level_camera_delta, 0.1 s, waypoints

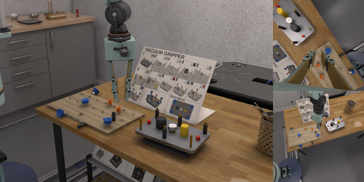R -62 500 1195, 2 100 -1, -99 2 -11, 26. Base. Camera 650, 0 37 93, 100 0 0

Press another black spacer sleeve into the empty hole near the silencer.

R472518530502497502501
